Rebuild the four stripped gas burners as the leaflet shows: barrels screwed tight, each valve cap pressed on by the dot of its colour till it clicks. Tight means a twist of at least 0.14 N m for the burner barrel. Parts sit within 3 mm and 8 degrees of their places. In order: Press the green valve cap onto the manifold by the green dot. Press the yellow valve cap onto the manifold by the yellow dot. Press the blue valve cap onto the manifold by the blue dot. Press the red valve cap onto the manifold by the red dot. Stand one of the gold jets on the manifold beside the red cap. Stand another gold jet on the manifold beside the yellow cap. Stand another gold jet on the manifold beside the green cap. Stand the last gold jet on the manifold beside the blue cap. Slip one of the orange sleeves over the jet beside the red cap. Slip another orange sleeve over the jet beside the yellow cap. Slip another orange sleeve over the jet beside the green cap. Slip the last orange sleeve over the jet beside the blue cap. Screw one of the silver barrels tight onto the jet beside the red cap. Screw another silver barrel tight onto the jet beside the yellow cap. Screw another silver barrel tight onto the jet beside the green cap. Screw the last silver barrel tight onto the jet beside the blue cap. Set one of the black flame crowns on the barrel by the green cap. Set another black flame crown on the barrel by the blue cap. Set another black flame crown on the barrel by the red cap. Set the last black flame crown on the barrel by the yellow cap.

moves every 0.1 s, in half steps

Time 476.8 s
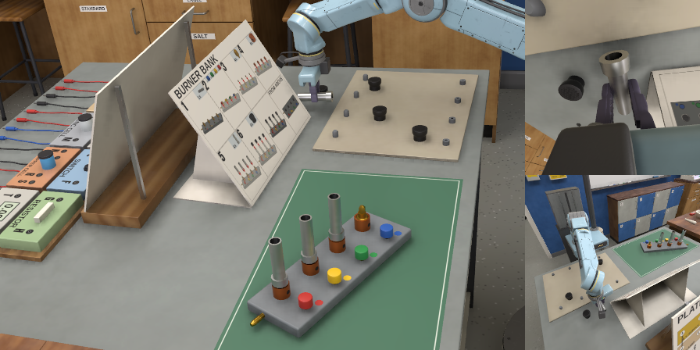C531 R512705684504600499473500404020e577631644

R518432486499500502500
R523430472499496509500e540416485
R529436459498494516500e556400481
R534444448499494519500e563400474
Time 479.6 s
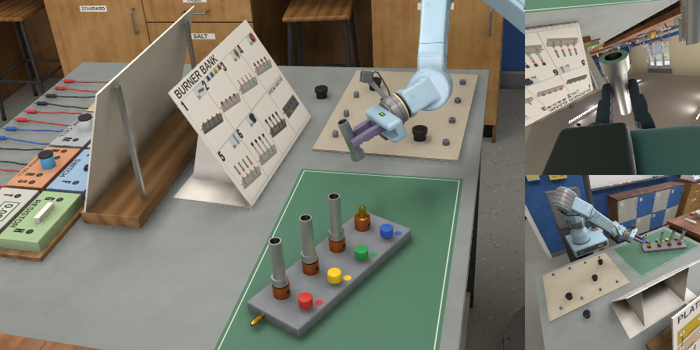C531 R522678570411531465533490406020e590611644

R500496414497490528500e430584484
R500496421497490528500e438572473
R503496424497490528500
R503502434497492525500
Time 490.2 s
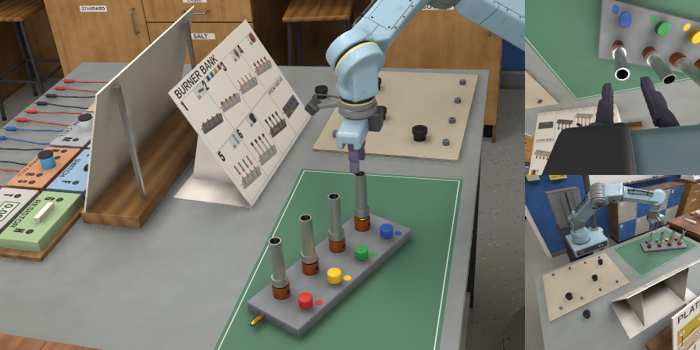C531 R526673541500600500467500406037e577611603

R500500500500472500500
R500500500
hold
hold
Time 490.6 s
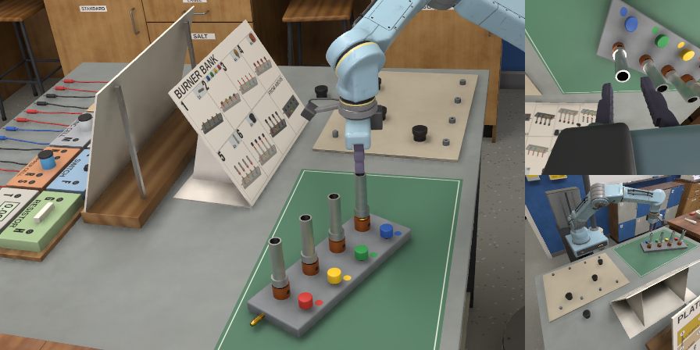C531 R526673541500600500488500401037e577611604

R500506500
R498516499
R498526499
R498532499
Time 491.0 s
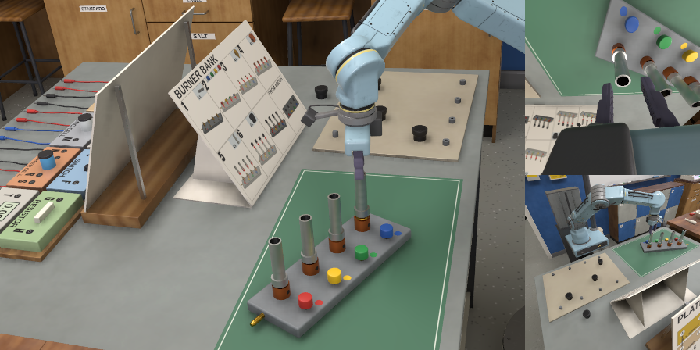C531 R526677541500600500488500401037e576613604

R498536499
R500540497
R500538497
R500534497
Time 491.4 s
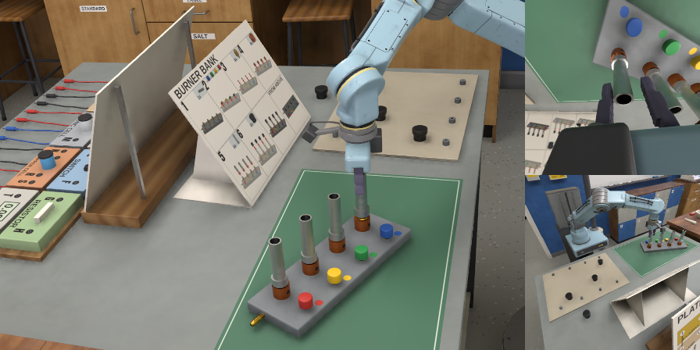C531 R526684540500600500487500401037e574616604

R500526497
R500520497
R498512499
R500506500
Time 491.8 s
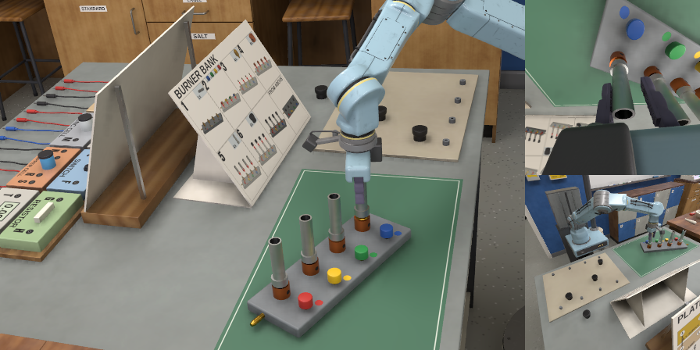C531 R525689540500600500487500401037e572618604

hold
R500500500500500500476
hold
hold
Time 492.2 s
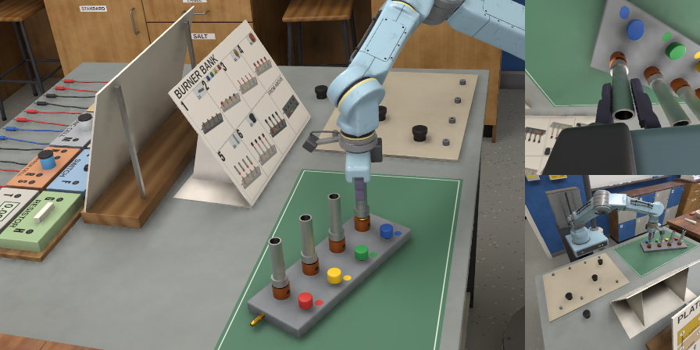C531 R525689540500600500487500401024e572618604

hold
hold
hold
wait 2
R502500501500516500500
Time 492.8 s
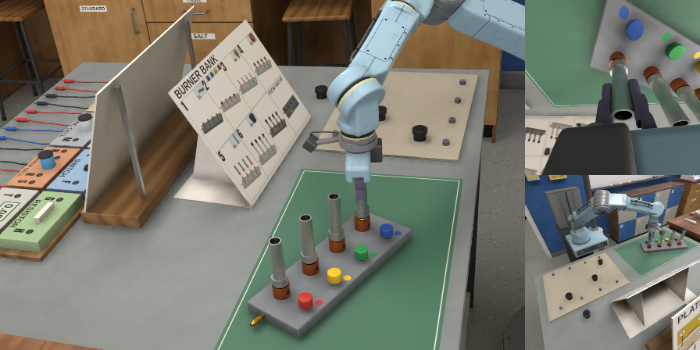C531 R525689540500600500486500401021e572619603

R503500500500534500500e500502503
R504500501500540500500
R504502501500538500500
R504502501500538500500
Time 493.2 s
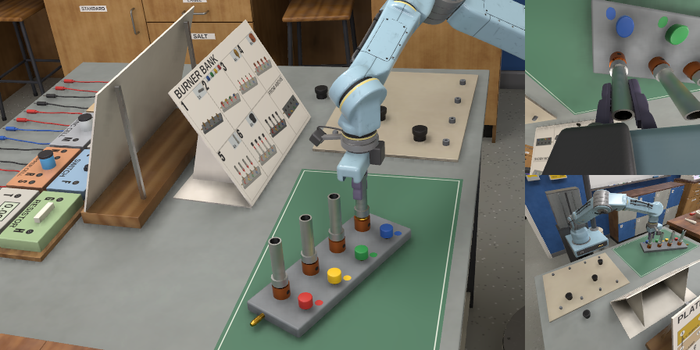C531 R526689540500600500461500408021e573618604

R504502501500540500500
R504502501500540500500
R503502500500538500500
R503502500500538500500
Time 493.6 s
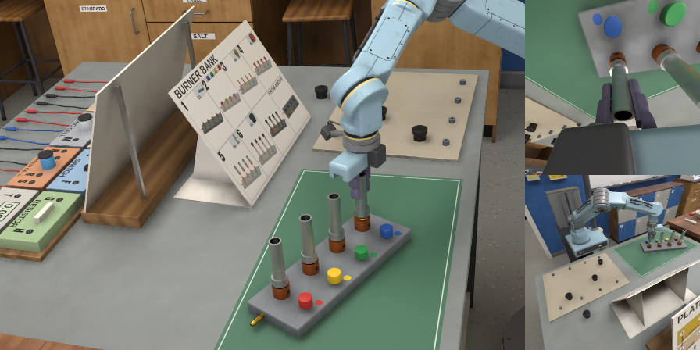C531 R527689539500600500436500423021e573617603

R503502500500538500500e499500502
R503502500500540500500
R503502500500540500500
R503502500500540500500
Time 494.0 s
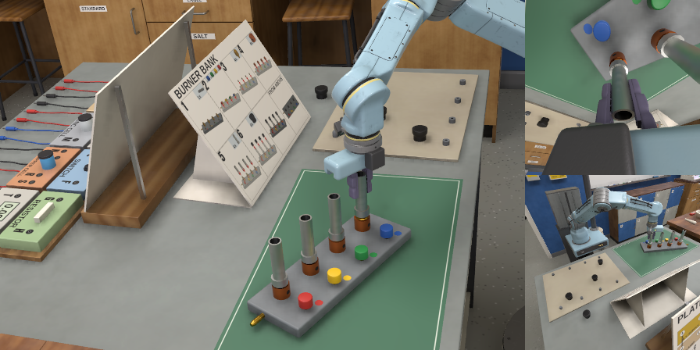C531 R527689539500600500414500448021e574616602

R503502500500540500500
R501502498500538500500
R501502498500538500500
R501502498500540500500
